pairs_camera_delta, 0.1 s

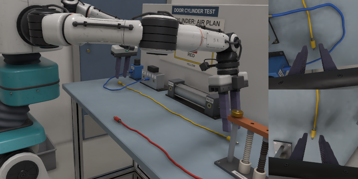R 307 116 823, 10 99 10, 85 -14 51, 34. L -71 -76 1391, -15 86 49, -86 13 -50, 34. Base. Camera 404, 3 -95 -30

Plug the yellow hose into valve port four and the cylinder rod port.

R: position x=-1 y=+27 z=+8 rotation rx=+0.1 ry=+0.0 rz=-0.1 | L: position x=-1 y=+27 z=+9 rotation rx=-0.1 ry=+0.2 rz=+0.0 | base forward=+0 left=+0 turn_left=+0.0
